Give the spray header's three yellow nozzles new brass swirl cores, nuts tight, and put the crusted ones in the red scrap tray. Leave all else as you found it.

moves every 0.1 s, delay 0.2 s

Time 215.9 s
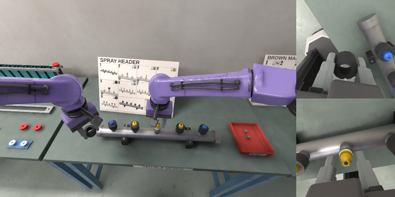C546 R511621331498600499600502493038e580540293 L448613315499600498568502573037e397519261 E505546

R529468494 L501499500500499500500
R545478491e539492478 L505500501500498500500
R557487489 L511500502500495500500
R566494486e555504470 L519500504500493500500
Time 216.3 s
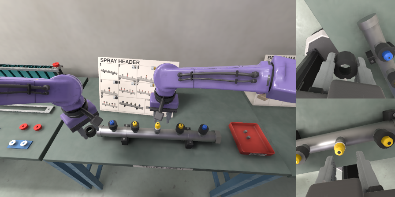C546 R520611329498600499600502493038e587536288 L448613315499600498567502574037e397519261 E505546

R571497485499500500504 L526500505500490500500
R574498484e558512461 L532500507500487500500
R575499484499500499497 L538500508500484500500e534489520
R575499484 L543500509500482500500
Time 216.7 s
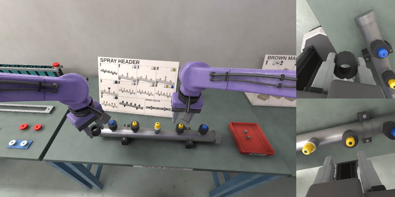C546 R538610326498600499600502493042e604538277 L454613317499600498560503580037e404516265 E505546

R574499484 L547500511500481499500
R572499485e544526452 L550500512500480499500
R570499485 L552499512501478499500
R565499486 L554499512501477500500e551496517
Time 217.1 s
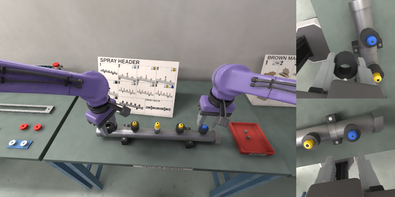C546 R563609321498600499600502493039e620544263 L470613321499600497541503591037e417513272 E505546

R561499487 L555499512501477499500
R554500488 L555500512500477499500
R548500490500499499504 L555500512500477499500
R538499492 L553500511500478499500
